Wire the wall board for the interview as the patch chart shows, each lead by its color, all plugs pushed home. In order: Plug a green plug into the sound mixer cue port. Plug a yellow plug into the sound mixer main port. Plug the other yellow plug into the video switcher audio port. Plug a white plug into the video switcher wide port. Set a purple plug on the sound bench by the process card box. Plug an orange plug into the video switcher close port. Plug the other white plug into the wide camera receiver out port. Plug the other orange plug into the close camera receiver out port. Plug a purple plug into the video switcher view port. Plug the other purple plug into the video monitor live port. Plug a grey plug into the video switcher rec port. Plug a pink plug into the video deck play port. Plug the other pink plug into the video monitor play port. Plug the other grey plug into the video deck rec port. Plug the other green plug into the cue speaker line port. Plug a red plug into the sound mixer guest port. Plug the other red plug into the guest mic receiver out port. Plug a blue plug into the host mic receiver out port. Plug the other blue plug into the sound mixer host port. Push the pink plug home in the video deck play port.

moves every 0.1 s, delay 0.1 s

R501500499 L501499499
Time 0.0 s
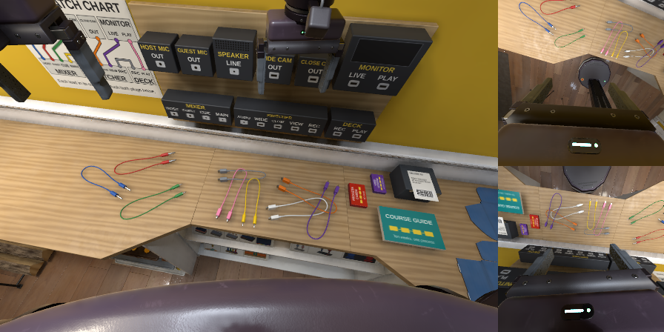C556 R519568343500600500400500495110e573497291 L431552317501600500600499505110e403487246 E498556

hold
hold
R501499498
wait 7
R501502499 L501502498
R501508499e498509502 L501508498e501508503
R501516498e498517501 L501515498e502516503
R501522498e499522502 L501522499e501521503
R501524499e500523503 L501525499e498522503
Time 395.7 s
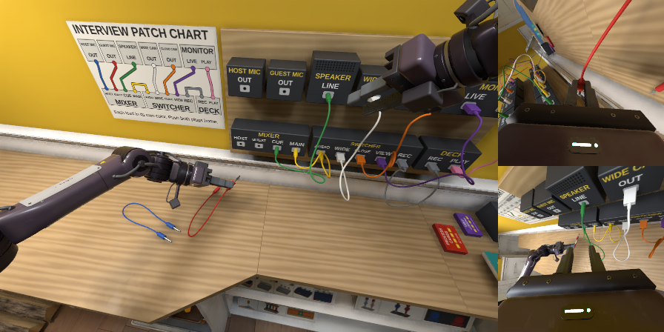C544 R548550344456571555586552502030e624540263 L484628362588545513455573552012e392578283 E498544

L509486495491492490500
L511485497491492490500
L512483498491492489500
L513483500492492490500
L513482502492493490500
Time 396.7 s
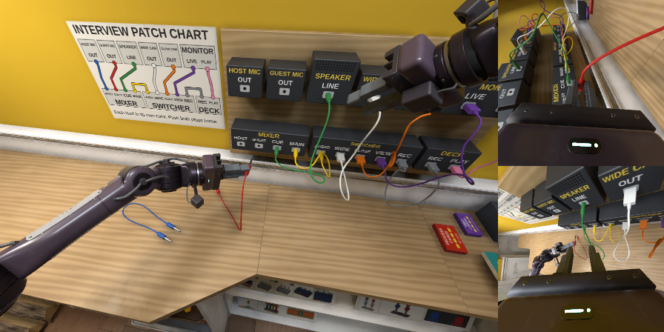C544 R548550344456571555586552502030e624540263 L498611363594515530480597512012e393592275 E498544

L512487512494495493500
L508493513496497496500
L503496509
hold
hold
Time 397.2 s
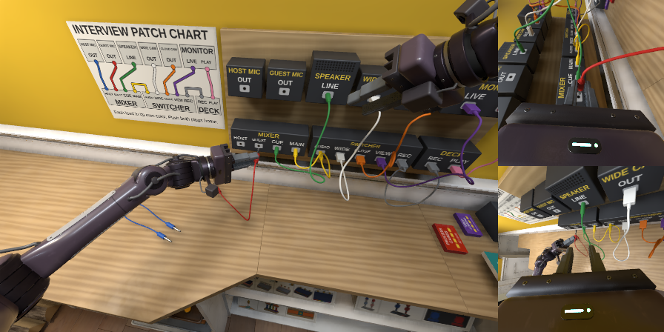C544 R548550344456571555586552502030e624540263 L504605369593508537491600501012e399596277 E498544

hold
hold
L500500500
L500500502501499499500
L500499503
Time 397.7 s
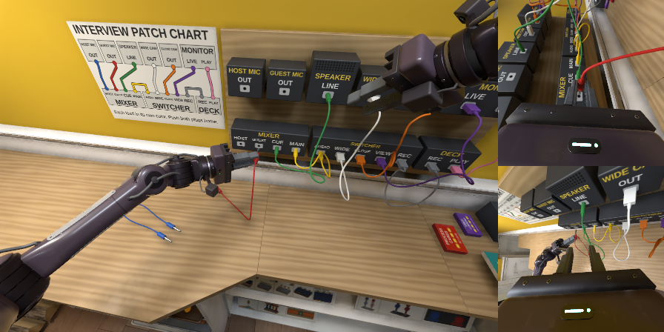C544 R548550344456571555586552502030e624540263 L504605369593508537491600501012e399596278 E498544

L499499503
L499498503501499500500
L499499502
L499499501
L500499501
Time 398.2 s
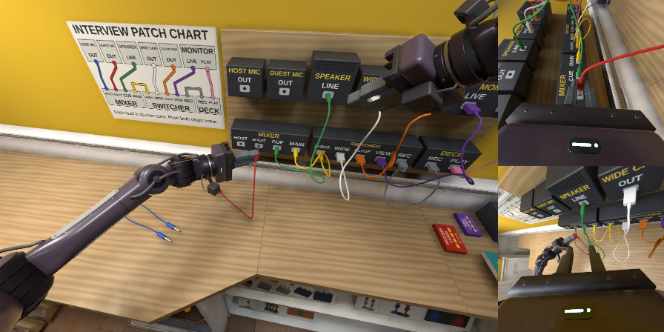C544 R548550344456571555586552502030e624540263 L504605371592507538492600502012e400596278 E498544

L500499501
L499499501
L499499501
L499499501
L499499501
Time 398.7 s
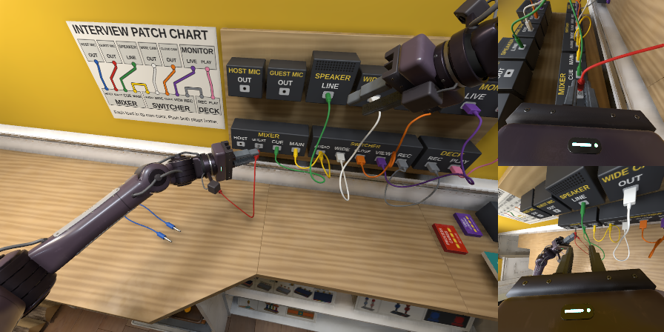C544 R548550344456571555586552502030e624540263 L504605373592507538492600502012e401596279 E498544

L499499501
L499499501
L499499501
L500499501
L500499501
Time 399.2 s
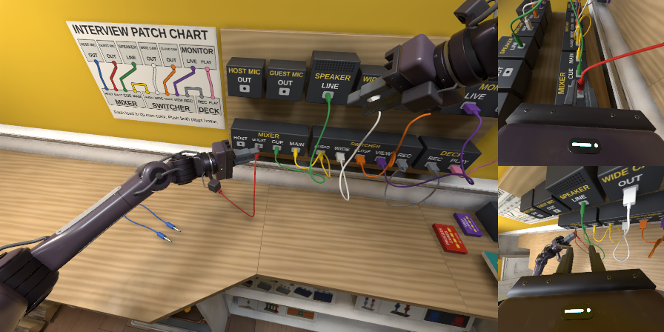C544 R548550344456571555586552502030e624540263 L504605374592507538492600502012e401596280 E498544

L499499500
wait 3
L499499500
hold
hold
L499499500
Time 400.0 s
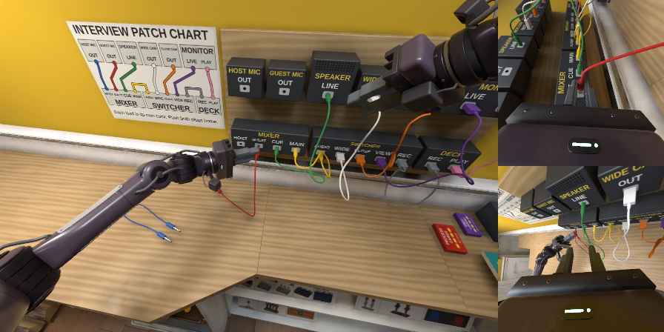C544 R548550344456571555586552502030e624540263 L504605374592507538492600502012e402596280 E498544

L499499501
L499499502
L499499503
L499499503
L499499503
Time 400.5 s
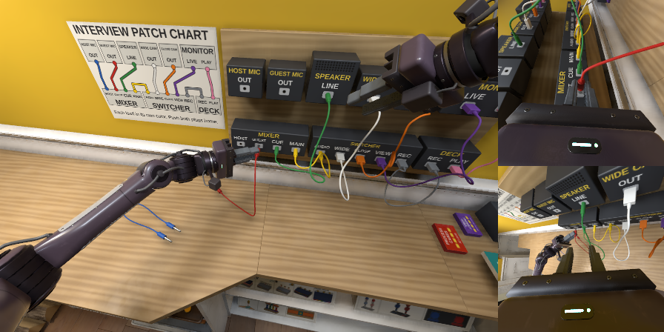C544 R548550344456571555586552502030e624540263 L504605375592507538492600502012e402595281 E498544

L499499503
hold
L499499502
L499499502
L499499503
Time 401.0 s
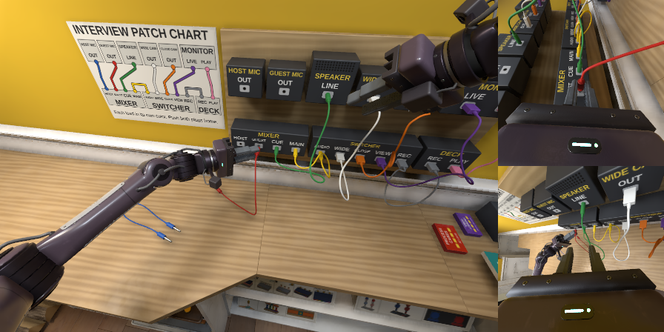C544 R548550344456571555586552502030e624540263 L504605376592507538492600502012e403595282 E498544

L499499504
L499499504
L499498505
L499498506
L499498506
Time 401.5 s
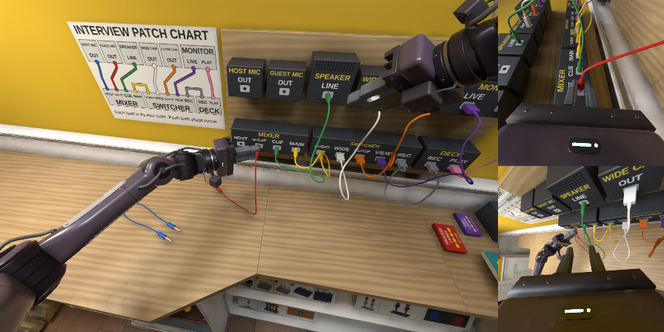C544 R548550344456571555586551502030e624540264 L505605377593507537492600502012e404595283 E498544

L499498507
L499499506
L499499506
L499499506
L499499506
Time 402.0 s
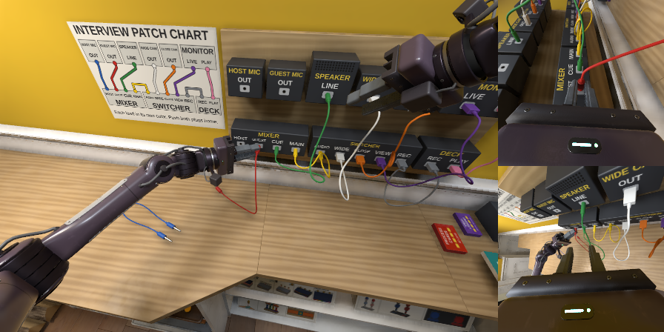C544 R548550344456571555586551502030e624540264 L505605379593507537492600502012e404594284 E498544

L499499506
L499499506
L499499505
L499499506
L499499507
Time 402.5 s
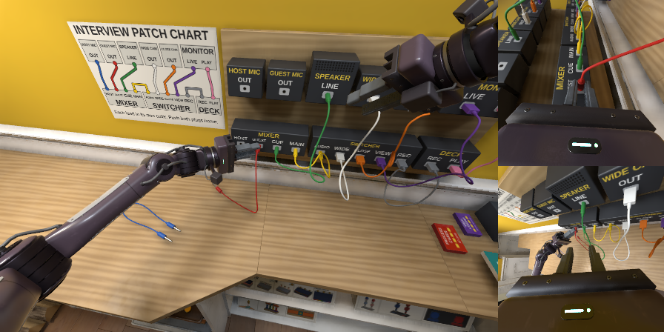C544 R548550344456571555586551502030e624540264 L505605380593507537492600502012e405594285 E498544

L499499508
hold
L499499509
hold
L500500501500499500500
L499500501500498500500
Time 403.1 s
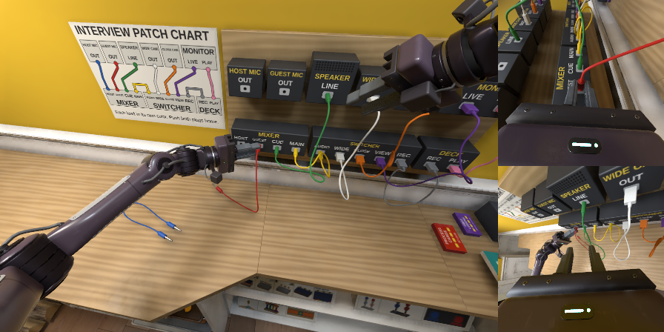C544 R548550345456571555586551503030e624540265 L505605381593507536492600502012e406594287 E498544

hold
hold
hold
hold
L498499501501498500500
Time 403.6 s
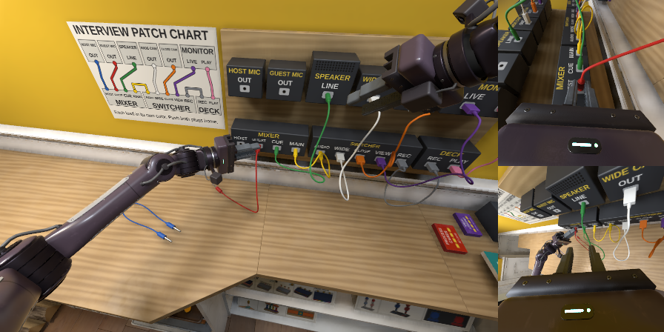C544 R548550344456571555586552502030e624540264 L505605380593507537492600502012e405594285 E498544

L498499499
L498499498
L498499497
L498499496
hold
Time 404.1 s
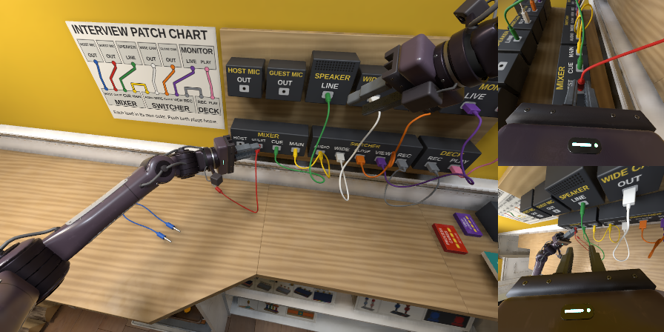C544 R548550344456571555586552502030e623540263 L505605379592507538492600502012e404595283 E498544

hold
L499498498
hold
hold
hold
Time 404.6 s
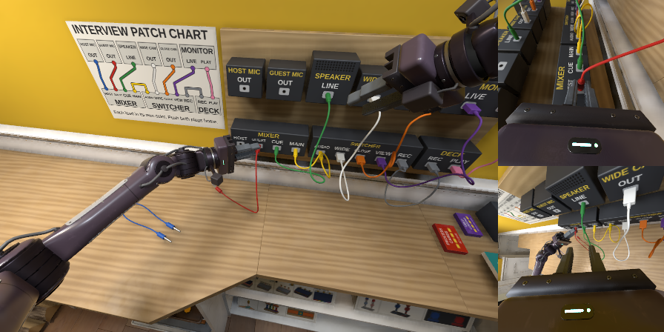C544 R548550344456571555586552502030e624540263 L505605379592507539492600502012e404595283 E498544

L499499499500500500500
hold
hold
hold
L499499499500500500515
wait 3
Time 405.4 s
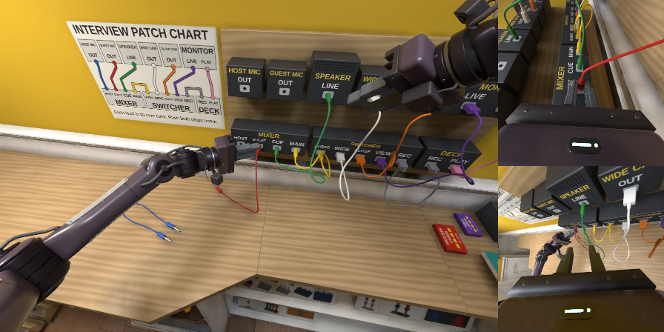C544 R548550344456571555586552502030e624540263 L505605379592507538491600502012e405594284 E498544

hold
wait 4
L499499498
hold
L500499498501500500500
hold
